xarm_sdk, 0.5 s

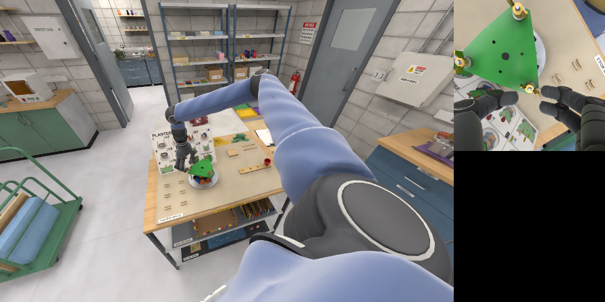R 787 -320 1014, 0 0 -100, -42 91 0, 36, tips 0 -30 159, 15 28 160, -15 29 160. Base. Camera 121 -64 1716, 57 -50 -65, -66 -75 0
arm.set_servo_cartesian([786.6, -319.8, 1014.2, -179.8, -0.2, -155.2])
arm.set_gripper_position(201)
arm.move_thumb(0.0, -30.1, 158.9)
arm.move_index(15.2, 28.3, 159.9)
arm.move_middle(-15.2, 28.6, 159.9)
base.move(0.0, 0.0, 0.0)

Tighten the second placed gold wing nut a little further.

arm.set_servo_cartesian([785.9, -320.1, 987.9, -179.9, 0.3, -154.8])
arm.set_gripper_position(200)
arm.move_thumb(0.0, -30.2, 158.9)
arm.move_index(15.2, 28.4, 159.8)
arm.move_middle(-15.2, 29.1, 160.1)
